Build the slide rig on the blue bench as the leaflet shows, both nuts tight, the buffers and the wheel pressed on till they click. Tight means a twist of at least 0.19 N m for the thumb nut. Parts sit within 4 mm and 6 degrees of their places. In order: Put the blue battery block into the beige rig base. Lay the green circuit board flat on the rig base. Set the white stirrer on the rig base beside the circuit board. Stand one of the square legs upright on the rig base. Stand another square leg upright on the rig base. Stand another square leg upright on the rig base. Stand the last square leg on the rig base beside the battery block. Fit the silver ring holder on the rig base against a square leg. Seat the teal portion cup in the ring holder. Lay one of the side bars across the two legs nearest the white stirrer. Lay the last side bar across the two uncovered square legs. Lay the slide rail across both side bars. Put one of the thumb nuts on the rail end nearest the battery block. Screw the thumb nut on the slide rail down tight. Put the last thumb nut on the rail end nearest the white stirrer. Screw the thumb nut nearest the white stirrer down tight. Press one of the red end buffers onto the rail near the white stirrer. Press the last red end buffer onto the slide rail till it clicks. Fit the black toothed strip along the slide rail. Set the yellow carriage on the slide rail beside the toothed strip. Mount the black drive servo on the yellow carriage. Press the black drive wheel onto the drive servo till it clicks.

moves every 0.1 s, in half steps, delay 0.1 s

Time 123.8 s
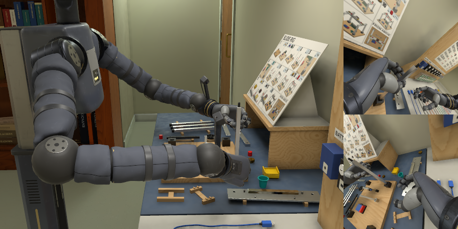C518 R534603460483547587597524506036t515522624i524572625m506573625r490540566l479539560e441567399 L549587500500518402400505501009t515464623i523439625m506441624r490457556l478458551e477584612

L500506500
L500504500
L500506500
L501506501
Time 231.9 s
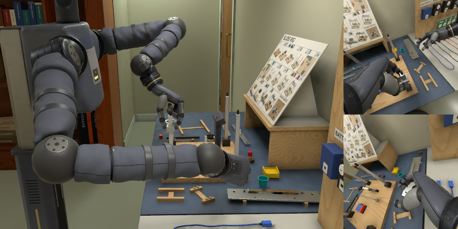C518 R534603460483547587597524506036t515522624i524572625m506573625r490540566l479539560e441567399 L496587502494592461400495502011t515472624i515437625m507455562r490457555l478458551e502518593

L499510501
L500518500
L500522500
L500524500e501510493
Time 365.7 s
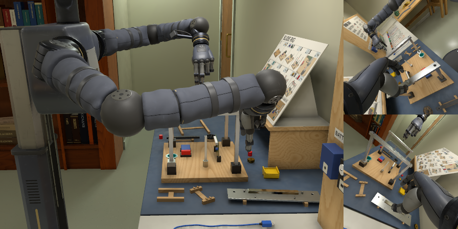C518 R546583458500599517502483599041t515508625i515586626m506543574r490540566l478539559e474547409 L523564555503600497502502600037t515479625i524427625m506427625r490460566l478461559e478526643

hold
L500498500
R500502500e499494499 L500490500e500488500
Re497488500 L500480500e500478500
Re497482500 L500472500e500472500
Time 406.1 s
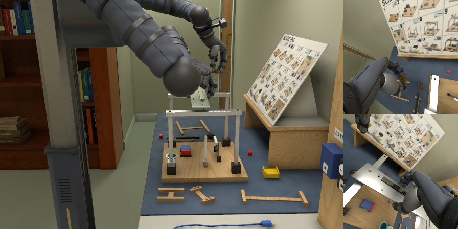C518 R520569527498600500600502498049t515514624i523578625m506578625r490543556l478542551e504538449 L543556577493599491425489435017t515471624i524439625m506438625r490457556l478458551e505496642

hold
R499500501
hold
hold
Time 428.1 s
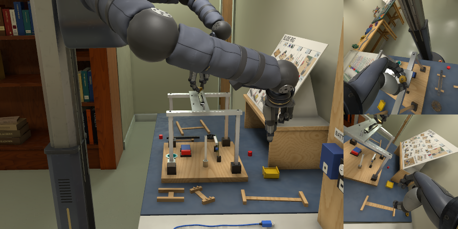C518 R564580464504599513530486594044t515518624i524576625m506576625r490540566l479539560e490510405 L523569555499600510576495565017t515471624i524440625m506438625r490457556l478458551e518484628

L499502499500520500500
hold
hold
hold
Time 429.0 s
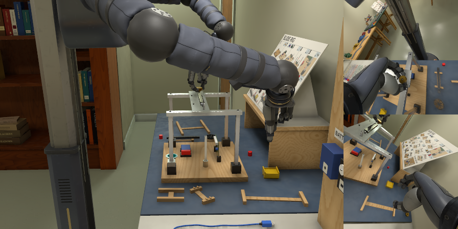C518 R564580464504599513530486594044t515518624i524576625m506576625r490540566l479539560e490510405 L522569555499600510581495558021t515473625i524439625m506437625r490457556l478458551e519485626

Lt500505500i500493500m500494500r500501502l500501501
Li500494500m500495500r500503503l501503503
Lt500501500r500502506l501502505
Lt500499500i500498500r500501504
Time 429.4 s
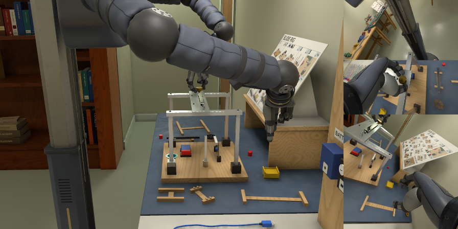C518 R564580464504599513530486594044t515518624i524576625m506576625r490540566l479539560e490510405 L522569555499600510581495558032t515478625i524431625m506431625r490460559l478461553e519485626

Lr500500503l500500502
L503496503494502500500r500500502l500500502
L503488506484502499500r500500502e485498524
L502486507482490499500r500500502l500500502
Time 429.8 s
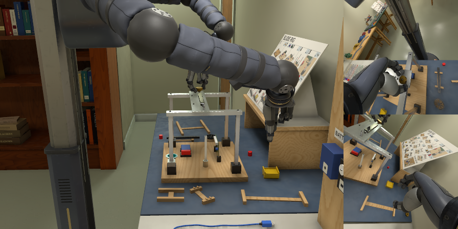C518 R564580463504599513530486594044t515518624i524576625m506576625r490540566l479539560e490509405 L523569555500600506581496558032t515477625i524430625m506430625r490460563l478461557e517485629

L500492503490470499500r500500502l500500502
L499500501497446500500r500500502
L499500499500424500500e462486547
L499500499500414500500e462476544
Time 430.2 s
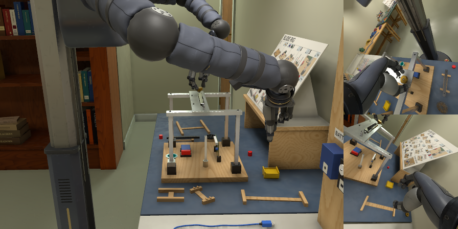C518 R564580464504599513530486594044t515518624i524576625m506576625r490540566l479539560e490509406 L523567555500600500561500579032t515477625i524430625m506430625r490460566l478461559e510484638

L500498500500418500500e468468539
L499500501500426500500e480464520
L500498500500436500500e487464513
L499498499500446500500e485490516
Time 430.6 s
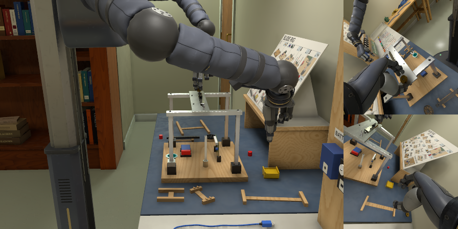C518 R564580464504599513530486594044t515518624i524576625m506576625r490540566l479539560e490509405 L523567556500600501506499600032t515477625i524430625m506430625r490460566l478461559e506477643

Re500500500 L496500499499452501500e471532527
L497500500499450501500e455566537
L500500503500440500500e450582535
L501500504501428499500e458578520
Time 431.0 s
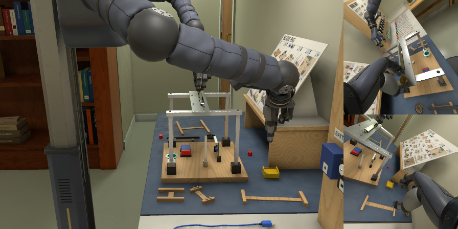C518 R564580463504599513530486594044t515518624i524576625m506576625r490540566l479539560e490509405 L522567555499600500468500595032t515477625i524430625m506430625r490460566l478461559e497488650

L501500501501420499500e473570505
L503500497500412497500e494570486
L504500496500406497500e515572467
L503500497501404499500e530574449
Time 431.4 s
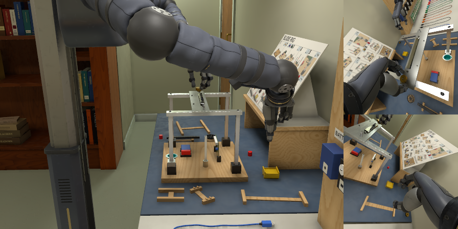C518 R564580464504599513530486594044t515518624i524576625m506576625r490540566l479539560e490510405 L523567555499600500419500558032t515477625i524430625m506430625r490460566l478461559e495503648

L503500500501404499500e539574432
L500500500501404499500e547566417
L499500499503416500500e543554419
L499502499503436500500e529544433
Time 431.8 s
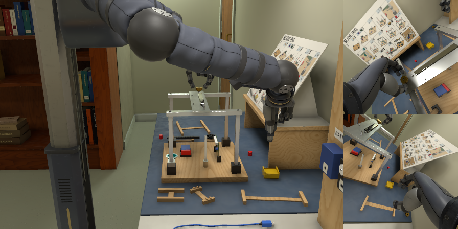C518 R564580464504599513530486594044t515518624i524576625m506576625r490540566l479539560e490509405 L523567555501600499400500491032t515477625i524430625m506430625r490460566l478461559e503517633

L499502499501448501500e518538447
L499502499501454501500e530510451
L497502500501456501500e566450447
L500500500501454501500e580414444
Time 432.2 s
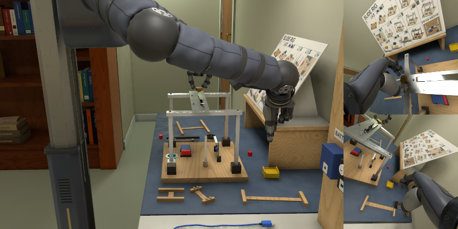C518 R564580464504599513530486594044t515518624i524576625m506576625r490540566l479539560e490510405 L523567555500600499412500453032t515477625i524430625m506430625r490460566l478461559e511517622

L503500500503462500500e560426450
L500504497503480503500e532460470
L497508500e514482486
L497506503e508486494
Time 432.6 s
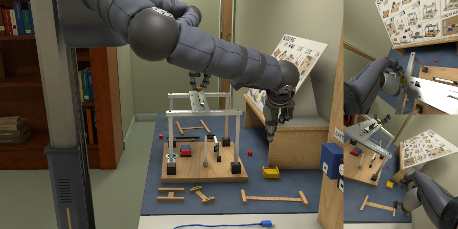C518 R564580463504599513530486594044t515518624i524576625m506576625r490540566l479539560e490510405 L523568555500600500424500435032t515477625i524430625m506430625r490460566l478461559e520507615

L499504501500500500500e506488494
hold
hold
L500500500
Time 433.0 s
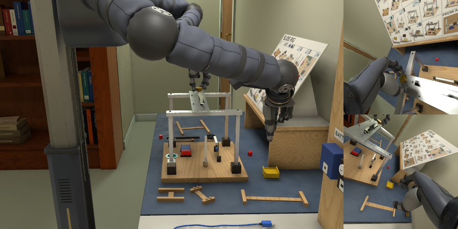C518 R564580464504599513530486594044t515518624i524576625m506576625r490540566l479539560e490509406 L523569555500600500424500435032t515477625i524430625m506430625r490460566l478461559e520505614

Lt500494500i500505500m500505500
hold
Lt500494500i500505500m500505500
Lt500495500i500505500m500505500
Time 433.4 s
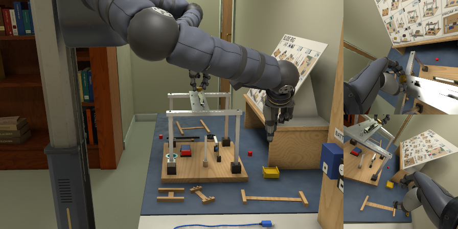C518 R564580464504599513530486594044t515518624i524576625m506576625r490540566l479539560e490509405 L523569555500600500424500435022t515472625i524434625m506435625r490460566l478461559e520505615

Lt500494500i500505500m500505500
Lt500497499i499501500m500501500
Lt501492497i499502499m500502498r500500499
Lt501487496i499504498m500505497r500500497l501500498
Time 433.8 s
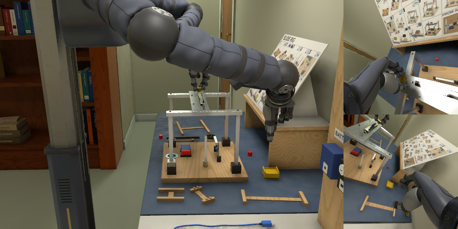C518 R564580464504599513530486594044t515518624i524576625m506576625r490540566l479539560e490509405 L523569555500600500424500435018t515469624i524436626m506436625r490460565l478461559e520505615

Lt501486496i499507498m500506497
Lr500500497l501499497
Lm499506498r500500497
Lr500500497l500500498
Lr500500497l500500498
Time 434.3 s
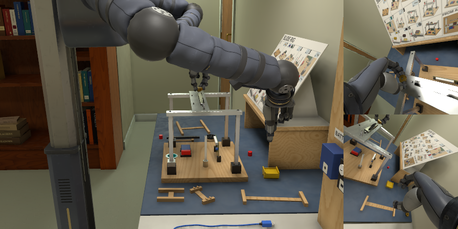C518 R564580464504599513530486594044t515518624i524576625m506576625r490540566l479539560e490509405 L523569555500600500424500435017t515469624i524437625m506437625r490460561l479460555e520505615

L500500500500506500500
L500500500500518500500r500499497l500499498
L499500501500534500500
L499500501500550500500e499464530
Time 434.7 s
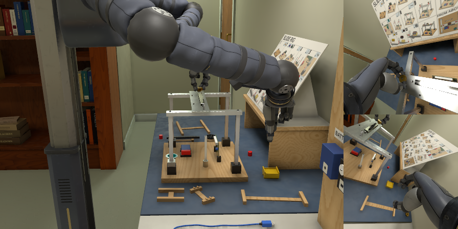C518 R564580463504599513530486594044t515518624i524576625m506576625r490540566l479539560e490509405 L523569555500600500416500446017t515469624i524437625m506437625r491459558l479459553e520503617

L499500501500558500500r499499499l500499498e496454538
L500500503500560500500e489454543
L501500501500562500500e485456547
L500500500500562500500r500498499e482456547
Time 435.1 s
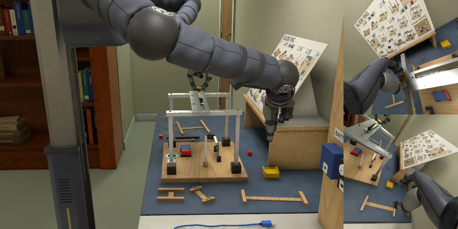C518 R564580464504599513530486594044t515518624i524576625m506576625r490540566l479539560e490509405 L523569555500600501401500488017t516469624i524437625m506437625r490459557l478458551e518493625

L500500500499562501500
L500500500499562501500e460478561
L500500500499560501500e447498569
L499500501497560500500e446500562
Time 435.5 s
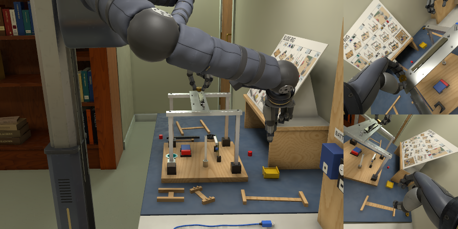C518 R564580463504599513530486594044t515518624i524576625m506576625r490540566l479539560e490509405 L523569555499600501406499534017t516469624i524437625m506437625r490457556l478458551e510488637

L499500501499562499500e455488549
L500500500500562500500t499488496e467480537
L503500500500562500500e472482529
L500500500499562501500e480480520
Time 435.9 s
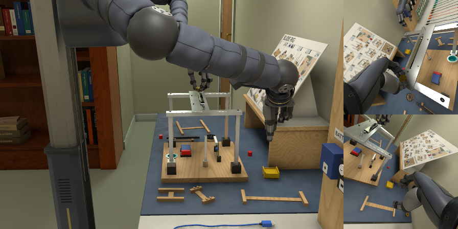C518 R564580464504599513530486594044t515518624i524576625m506576625r490540566l479539560e490509405 L523569555500600501428500569017t515468624i524437625m506437625r490457556l478458551e504486644

L499500501499562501500e493474507
Re501494501 L500500500499562501500e513460490
L501500499500554500500e527450476
L501500499499538499500e525456474
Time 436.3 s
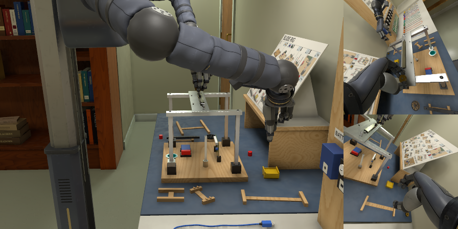C518 R564580464504599513530486594044t515518624i524576625m506576625r490540566l479539560e490509405 L523569555500600500470500595017t515468624i524437625m506437625r490457556l478458551e504477644

L500500500500526500500e522462474
L499500499500522500500e528454466
L499500499500520500500e533444451
L500500503500520500500e522462463
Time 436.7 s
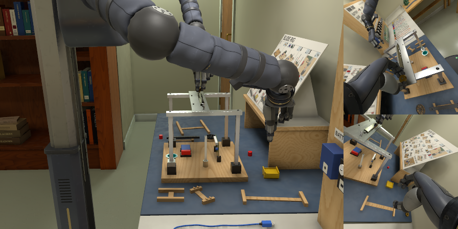C518 R564580464504599513530486594044t515518624i524576625m506576625r490540566l479539560e490509405 L523569555500600500487500599017t515468624i524437625m506437625r490457556l478458551e510467637

L501502501501526499500e497516506
L500502497501538499500e479570538
L499500501501546501500e479578536
L499500504499554501500e496558510
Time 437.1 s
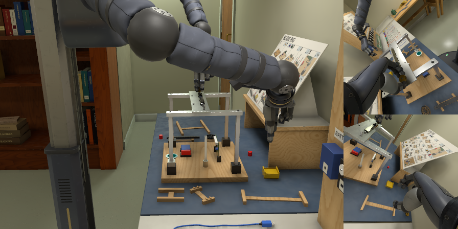C518 R564580464504599513530486594044t515518624i524576625m506576625r490540566l479539560e490509405 L523569555500600501513499599017t515468624i524437625m506437625r490457556l478458551e508476640

L500500500499560501500
L500500497500562500500
L500500497500562500500
L500500500500562500500e529512464
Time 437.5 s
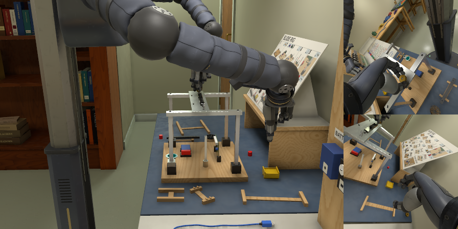C518 R564580463504599513530486594044t515518624i524576625m506576625r490540566l479539560e490509406 L523569555500600500556500583017t515468624i524437625m506437625r490457556l478458551e511483637

L500500500500560500500e532504459
L500498500500550500500e528502460
L500500500500538500500
L499500501501520499500
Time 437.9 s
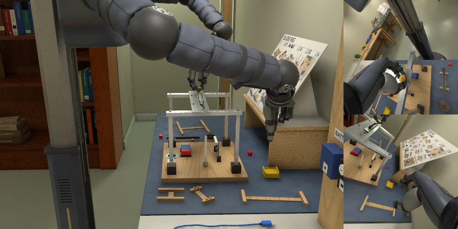C518 R564580464504599513530486594044t515518624i524576625m506576625r490540566l479539560e490509406 L523569555500600499583501556017t515468624i524437625m506437625r490457556l478458551e517484629

L499500501501506499500
L500500500
hold
Lt499491497i499506498m501504498
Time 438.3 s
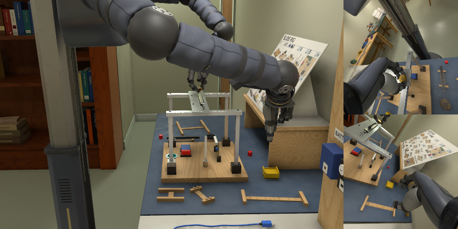C518 R564580464504599513530486594044t515518624i524576625m506576625r490540566l479539560e490509406 L523569555500600500584500554017t515468624i524437625m506437625r490457556l478458551e517484628

Lt500497499i500502499m500502499
Lt500501500i500499500m500499500
Lt500501500i500497500m499498500
Lt500502500i500496500m500496500
Lt500504500i500496500m500496500
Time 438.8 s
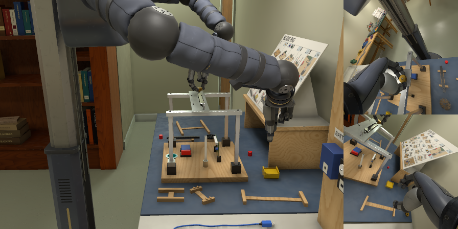C518 R564580464504599513530486594044t515518624i524576625m506576625r490540566l479539560e490509406 L523569555500600500584500554021t515471624i524435625m505436625r490457556l478458551e517484628

Lt500505500i500496500m500496500r500500503l500501501
Lm500497500r500501504l500502505
Lm501498500r500504505l500501504
Lr500502505l500500504
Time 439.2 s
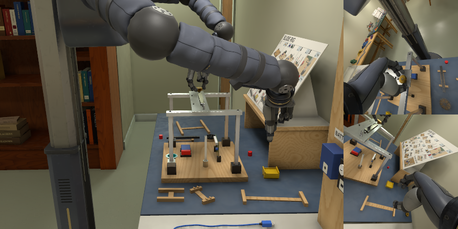C518 R564580464504599513530486594044t515518624i524576625m506576625r490540566l479539560e490509406 L523569555500600500584500554030t515476624i524430625m506431625r490458559l478460554e517484628

L499498501r500500504l501501504
L499494501r500499503l501501504
L500490500500498500500r500500502
L500492500500482500500r500500502
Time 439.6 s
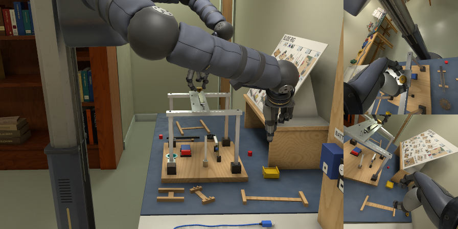C518 R564580464504599513530486594044t515518624i524576625m506576625r490540566l479539560e490509406 L523568555500600500584500554031t515476624i524430625m506430625r490459564l479461558e517484629

L499498501500462500500r500501501
L499502501500436500500e469492543
L499502501500416500500e461482551
L499498501500412500500e461474549
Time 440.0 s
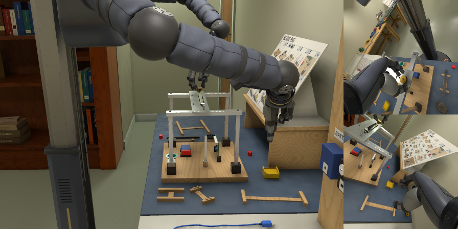C518 R564580463504599513530486594044t515518624i524576625m506576625r490540566l479539560e490509405 L523568555500600501566499576031t515476624i524430625m506430625r490460566l479461559e513483634

L499498501499416499500e469462534
L500500500499428499500e487452510
L500500497499446499500
L500498497500460500500e503464491
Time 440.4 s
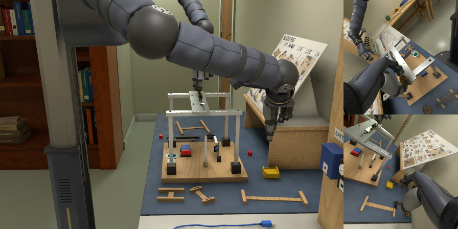C518 R564580464504599513530486594044t515518624i524576625m506576625r490540566l479539560e490509405 L523568556500600501505499600031t515476624i524430625m506430625r490460566l479461559e508472640

L499498499499464501500e492496509
L497500500499464501500e474540533
Re501496501 L497500500500460500500e458572546
L499500504500446500500
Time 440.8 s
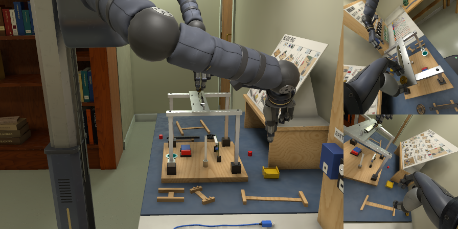C518 R564580463504599513530486594044t515518624i524576625m506576625r490540566l479539560e490509406 L522567555500600500477500597031t515476624i524430625m506430625r490460566l479461559e503478646

L501500504500434500500
L503500500501422499500
L503500497501412499500e490576493
L503498497500404497500e514570472
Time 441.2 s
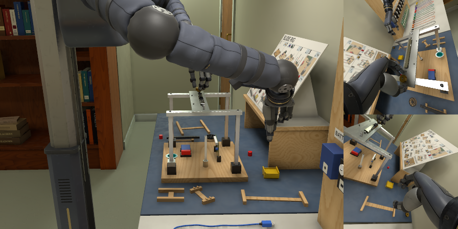C518 R564580464504599513530486594044t515518624i524576625m506576625r490540566l479539560e490509405 L522568556499600500432499573031t515476624i524430625m506430625r490460566l479461559e496496649

L504500499500402497500
L503500500500404500500
L500500500501404501500e548566419
L499500499503408500500e550556412
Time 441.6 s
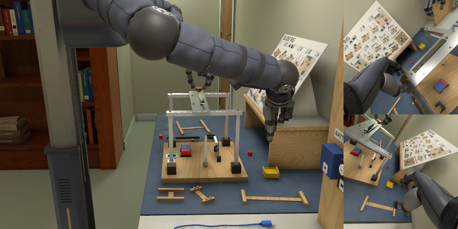C518 R564580464504599513530486594044t515518624i524576625m506576625r490540566l479539560e490509405 L523567556500600499400500509031t515476624i524430625m506430625r490460566l479461559e503511637

L499500496503418500500e536554417
L497502494501426501500e541526423
L497502497501436501500e565466427
L500500500504450501500e571430435
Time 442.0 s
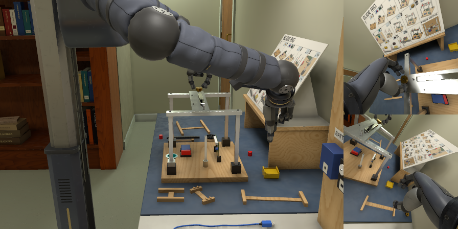C518 R564580463504599513530486594044t515518624i524576625m506576625r490540566l479539560e490509405 L523567555500600498413499450031t515476624i524430625m506430625r490460566l479461559e513515621

L501502501504470501500e547444457
L500506500e522470477
L499508501e511482489
L499506501e508486491
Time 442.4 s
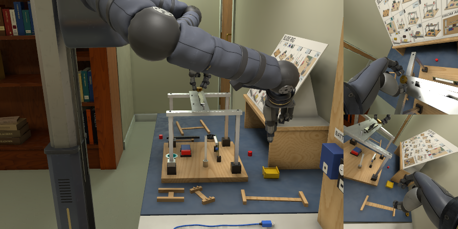C518 R564580463504599513530486594044t515518624i524576625m506576625r490540566l479539560e490509405 L523568555500600500424500435031t515476624i524430625m506430625r490460566l479461559e520506615

Le506492494
hold
hold
Lt500497500i500503500m500503500
